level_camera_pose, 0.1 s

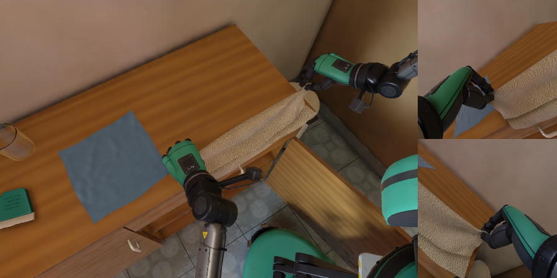R 268 607 468, -28 93 24, -67 -37 64, 0, tips 16 34 124, 21 49 125, 7 48 125, -13 46 121, -28 49 110. L -61 609 243, -18 93 32, 44 37 -82, 0, tips 16 -34 124, 22 -49 125, 7 -49 127, -12 -47 122, -27 -49 110. Camera 1518, -1 90 44, 100 1 0
R567652367472593524433463564000t500500500i500500500m500500500r500500500l500500500 L485652311482593532544537418000t500500500i500500500m500500500r500500500l500500500

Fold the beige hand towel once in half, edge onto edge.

R567652366471593524432462563000t503530487i498481491m498491495 L485652310482593533544538418000t503467485i497518491m498511494
